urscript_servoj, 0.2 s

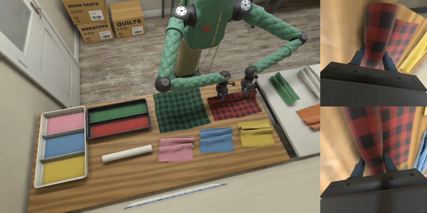R joints 77 28 -103 124 -135 85 11, 608 26 35, 42 0 -91, 91 0 42, 51. L joints 61 62 -86 132 41 -77 166, 606 246 36, 41 1 -91, 91 0 41, 51. Torso joints 688. Base. Camera 1163 -614 1272, -42 9 -90, 20 98 1
servoj([1.3400, 0.4948, -1.7900, 2.1580, -2.3607, 1.4898, 0.1900]) # right
rq_move(136) # right
servoj([1.0721, 1.0767, -1.5030, 2.3116, 0.7215, -1.3451, 2.8999]) # left
rq_move(136) # left
set_torso([0.688])
set_base([0.000, 0.000, 0.0000])

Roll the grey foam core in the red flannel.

servoj([1.3446, 0.5019, -1.7476, 2.1066, -2.1782, 1.4558, 0.1066]) # right
rq_move(143) # right
servoj([1.1142, 1.0522, -1.4941, 2.2548, 0.9216, -1.3827, 2.8290]) # left
rq_move(144) # left
set_torso([0.686])
set_base([0.000, 0.000, 0.0003])
